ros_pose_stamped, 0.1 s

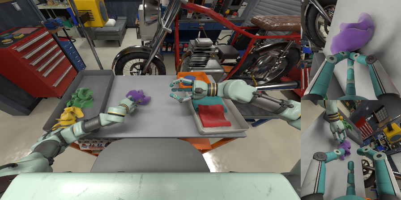R 449 -116 1120, 29 91 -31, 94 -19 30, 36, tips 0 -26 146, 23 13 147, -23 13 147. L 511 124 944, 79 -13 -60, -44 -81 -40, 0, tips 0 5 144, 7 -4 147, -9 -6 149. Base. Head 0 52. Camera 100 -1 1487, 61 0 -79, 0 -100 0
right_pose: {position: {x: 0.4491, y: -0.1159, z: 1.1199}, orientation: {x: -0.569, y: -0.575, z: -0.523, w: 0.269}}
right_gripper: {position: 0.0365}
right_thumb: {thumb_x: 0.0000, thumb_y: -0.0265, thumb_z: 0.1465}
right_index: {index_x: 0.0225, index_y: 0.0131, index_z: 0.1467}
right_middle: {middle_x: -0.0226, middle_y: 0.0132, middle_z: 0.1467}
left_pose: {position: {x: 0.5107, y: 0.1237, z: 0.9444}, orientation: {x: -0.843, y: 0.301, z: -0.439, w: 0.081}}
left_gripper: {position: 0.0000}
left_thumb: {thumb_x: 0.0000, thumb_y: 0.0046, thumb_z: 0.1444}
left_index: {index_x: 0.0068, index_y: -0.0041, index_z: 0.1466}
left_middle: {middle_x: -0.0092, middle_y: -0.0064, middle_z: 0.1488}
base: {forward: 0.0000, left: 0.0000, turn_left: 0.000}
head: {pan: 0.000, tilt: 0.907}

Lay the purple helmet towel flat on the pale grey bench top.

right_gripper: {position: 0.0369}
right_thumb: {thumb_x: 0.0000, thumb_y: -0.0263, thumb_z: 0.1468}
right_index: {index_x: 0.0229, index_y: 0.0133, index_z: 0.1468}
right_middle: {middle_x: -0.0229, middle_y: 0.0134, middle_z: 0.1468}
left_pose: {position: {x: 0.5107, y: 0.1239, z: 0.9477}, orientation: {x: -0.841, y: 0.310, z: -0.435, w: 0.083}}
left_thumb: {thumb_x: 0.0000, thumb_y: 0.0024, thumb_z: 0.1442}
left_index: {index_x: 0.0028, index_y: -0.0011, index_z: 0.1434}
left_middle: {middle_x: -0.0043, middle_y: -0.0024, middle_z: 0.1456}
head: {pan: -0.001, tilt: 0.907}
